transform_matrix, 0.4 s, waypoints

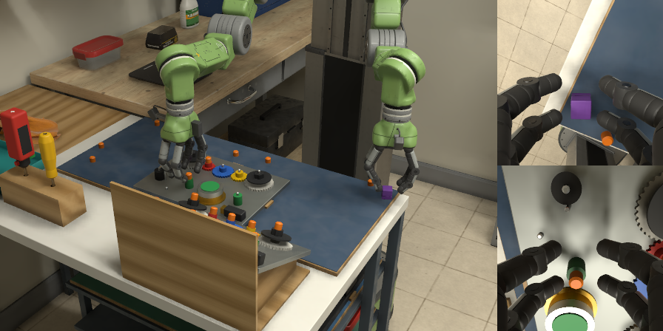R 599 -15 60, 0 0 -100, -99 -11 0, 30, tips 18 -23 146, 18 23 147, -18 24 147, -18 -24 147. L 359 380 58, 12 7 -99, 51 -86 0, 32, tips 18 24 147, 18 -24 147, -18 -24 146, -18 24 146. Base. Camera 1470 883 793, -67 -54 -50, -63 78 -1
right matrix: 0.112 -0.994 -0.001 0.599 -0.994 -0.112 -0.003 -0.015 0.003 0.001 -1.000 0.060; gripper: 0.030; thumb: 0.018 -0.023 0.146; index: 0.018 0.023 0.147; middle: -0.018 0.024 0.147; ring: -0.018 -0.024 0.147
left matrix: 0.852 0.509 0.121 0.359 0.504 -0.861 0.072 0.380 0.141 0.000 -0.990 0.058; gripper: 0.032; thumb: 0.018 0.024 0.147; index: 0.018 -0.024 0.147; middle: -0.018 -0.024 0.146; ring: -0.018 0.024 0.146
base: 0.000 0.000 0.000

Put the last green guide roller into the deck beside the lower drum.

right matrix: 0.107 -0.994 0.005 0.600 -0.994 -0.107 -0.002 -0.015 0.002 -0.005 -1.000 0.064; gripper: 0.031; ring: -0.018 -0.025 0.147
left matrix: 0.850 0.514 0.119 0.359 0.509 -0.858 0.069 0.380 0.138 0.002 -0.990 0.058; thumb: 0.018 0.023 0.147; index: 0.018 -0.023 0.147; middle: -0.018 -0.025 0.146
